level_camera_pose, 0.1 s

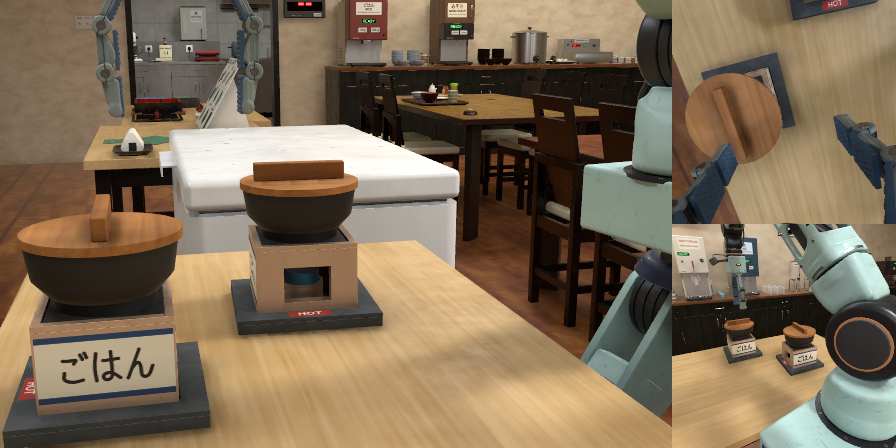R -138 50 732, 0 100 0, 97 0 24, 100. Base. Camera 332, 0 22 98, 100 1 0
R466512433500600500597500524100 B500500500

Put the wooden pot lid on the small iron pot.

R471511434500600500597500524100
